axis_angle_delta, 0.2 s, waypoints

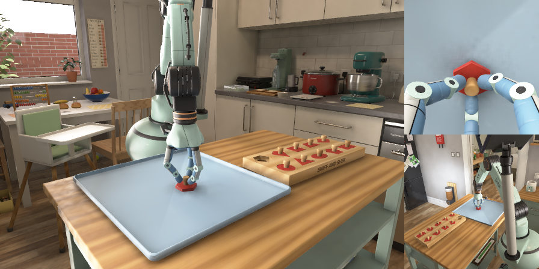R 438 -239 915, 0 0 -100, 42 91 0, 19, tips 0 -17 147, 15 9 147, -16 9 147. Base. Camera 1022 -637 1224, -76 59 -26, 61 79 0

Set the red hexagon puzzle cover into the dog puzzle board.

gripper: 0.0; thumb: 0.0 0.8 -0.2; index: -1.0 -0.6 -0.5; middle: 1.0 -0.5 -0.4
base: 0.0 0.0 0.0
